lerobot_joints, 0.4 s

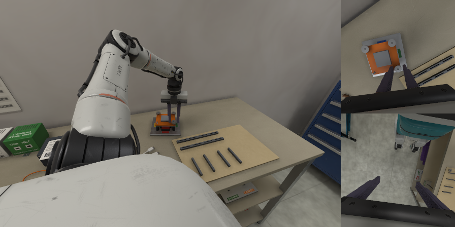R joints 125 30 -89 100 -56 102 -106, 371 -104 1205, 0 0 -100, 0 100 0, 128. L joints -24 112 -17 68 -50 62 34, 338 681 934, 0 -1 -100, 91 -42 0, 33. Torso joints 404. Base. Head 70 33. Camera 101 84 1393, 29 79 -54, 94 -34 0
{"right_j1.pos": 125.4, "right_j2.pos": 30.2, "right_j3.pos": -88.9, "right_j4.pos": 100.4, "right_j5.pos": -55.9, "right_j6.pos": 102.1, "right_j7.pos": -105.7, "right_grip.pos": 100, "left_j1.pos": -24.4, "left_j2.pos": 112.1, "left_j3.pos": -17.2, "left_j4.pos": 67.8, "left_j5.pos": -50.4, "left_j6.pos": 62.4, "left_j7.pos": 34.4, "left_grip.pos": 26, "t1.pos": 403.8, "forward.pos": 0.0, "left.pos": 0.0, "turn_left.pos": 0.0, "pan.pos": 69.9, "tilt.pos": 32.9}

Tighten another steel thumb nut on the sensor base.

{"right_j1.pos": 125.4, "right_j2.pos": 30.2, "right_j3.pos": -88.9, "right_j4.pos": 100.4, "right_j5.pos": -55.9, "right_j6.pos": 102.1, "right_j7.pos": -105.7, "right_grip.pos": 100, "left_j1.pos": -28.3, "left_j2.pos": 117.8, "left_j3.pos": -22.7, "left_j4.pos": 68.6, "left_j5.pos": -39.1, "left_j6.pos": 57.4, "left_j7.pos": 80.6, "left_grip.pos": 26, "t1.pos": 403.8, "forward.pos": 0.1, "left.pos": 0.0, "turn_left.pos": 0.0, "pan.pos": 69.9, "tilt.pos": 32.9}
